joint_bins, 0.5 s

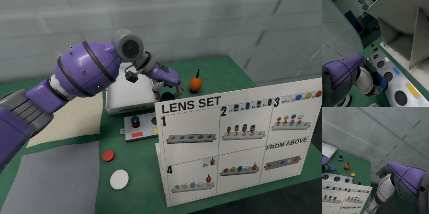R joints 29 125 34 115 114 -73 42, 411 -257 444, 0 0 -100, 100 0 0, 96, tips 15 -12 123, 21 106 124, 4 106 125, -13 107 122. L joints 79 36 -49 100 75 -74 -20, 514 69 108, 0 0 -100, -37 93 0, 35, tips 16 -23 124, 24 -74 125, 6 -73 125, -10 -43 56. Torso joints 425. Base. Head 12 50. Camera 164 16 482, 63 13 -77, 21 -98 0

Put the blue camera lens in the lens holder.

128 128 128 129 128 129 128 255 128 128 128 128 128 128 128 128 128 128 128 128 127 116 115 127 118 135 134 54 128 128 128 128 128 128 128 128 128 128 128 128 129 128 128 128 128 128
